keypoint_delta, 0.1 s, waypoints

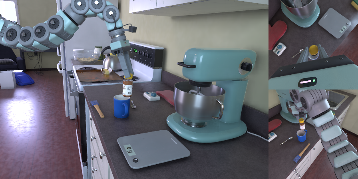R -14 187 790, 32 94 -10, -29 0 -96, 38. Base. Camera 406, 1 31 95, 100 -5 0

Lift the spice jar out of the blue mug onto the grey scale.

R501500500489500466510500536 B502493500
